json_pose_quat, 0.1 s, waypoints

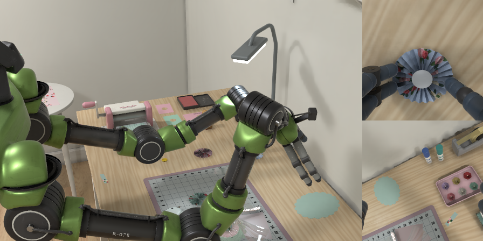R 724 -267 321, 57 -5 -82, -32 -93 -17, 126, tips 0 -75 146, 12 74 147, -12 74 147. L 822 269 19, 0 0 -100, 91 42 0, 54, tips 0 34 145, 12 -37 147, -12 -37 147. Camera 156 -1222 993, 23 86 -46, 96 -28 -3
{"right": {"position": [0.724, -0.267, 0.321], "rotation": [0.032, -0.936, 0.183, -0.298], "gripper": 0.126, "thumb": [0.000, -0.075, 0.146], "index": [0.012, 0.074, 0.147], "middle": [-0.012, 0.074, 0.147]}, "left": {"position": [0.822, 0.269, 0.019], "rotation": [0.000, 0.539, 0.842, -0.002], "gripper": 0.054, "thumb": [0.000, 0.034, 0.145], "index": [0.012, -0.037, 0.147], "middle": [-0.012, -0.037, 0.147]}}

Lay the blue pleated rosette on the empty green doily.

{"right": {"position": [0.724, -0.267, 0.322], "rotation": [0.032, -0.937, 0.180, -0.299]}, "left": {"position": [0.821, 0.268, 0.027], "rotation": [-0.001, 0.536, 0.844, 0.000], "gripper": 0.040, "thumb": [0.000, 0.022, 0.142], "index": [0.012, -0.027, 0.146], "middle": [-0.012, -0.026, 0.145]}}
